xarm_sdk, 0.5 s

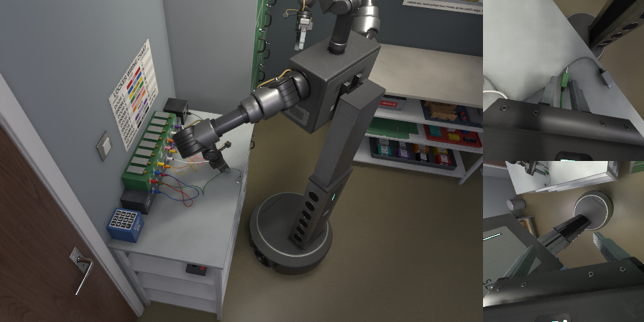R 317 -140 480, -34 44 -83, 59 -59 -55, 110. L 263 356 19, -11 -41 -91, -97 26 0, 26. Base. Camera -506 1051 1348, 44 -46 -77, -68 -73 5
right.set_servo_cartesian([317.4, -140.1, 479.7, -146.5, -3.0, 42.9])
right.set_gripper_position(850)
left.set_servo_cartesian([263.2, 356.4, 19.5, 180.0, -25.2, -104.8])
left.set_gripper_position(199)
base.move(0.0, 0.0, 0.0)

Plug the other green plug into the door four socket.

right.set_servo_cartesian([316.9, -140.2, 479.8, -146.5, -3.1, 42.9])
left.set_servo_cartesian([262.5, 356.6, 17.6, 180.0, -25.1, -104.7])
left.set_gripper_position(0)
